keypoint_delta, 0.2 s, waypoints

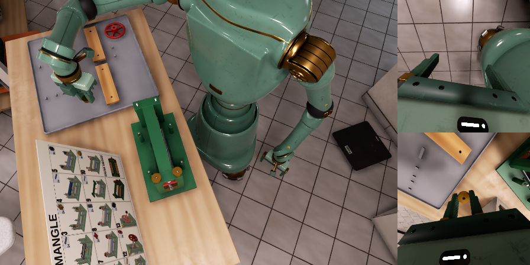R -362 757 471, -1 100 0, 95 1 -30, 25. L 385 1342 422, 0 100 -1, -77 1 64, 110. Base. Camera 1765, 1 91 42, 100 -1 0

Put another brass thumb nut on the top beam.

R530486495524501486477500513 L500500500 B500500500
